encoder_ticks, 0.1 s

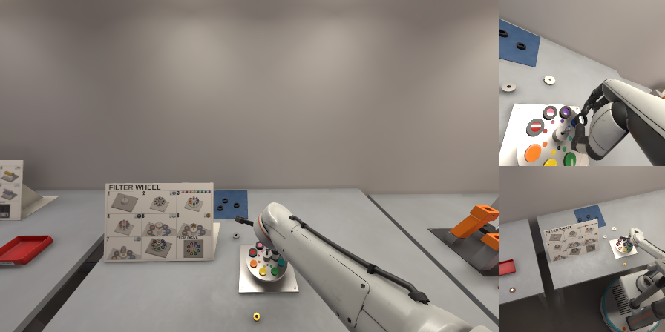R joints -19 -29 141 -54 59 58, 427 30 73, 0 0 -100, 83 -55 0, 12, tips 24 43 155, 25 89 157, 9 64 89, -14 61 80, -31 59 72. Torso joints 384. Base. Camera 31 154 629, 88 -2 -47, -3 -100 0
1828,1721,3652,1430,2717,2703,12,24,43,155,25,89,157,9,64,89,-14,61,80,-31,59,72,384,0,0,2048

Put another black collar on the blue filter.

1828,1727,3660,1426,2708,2715,0,25,47,153,26,84,155,9,64,89,-15,60,80,-30,59,72,384,0,0,2048
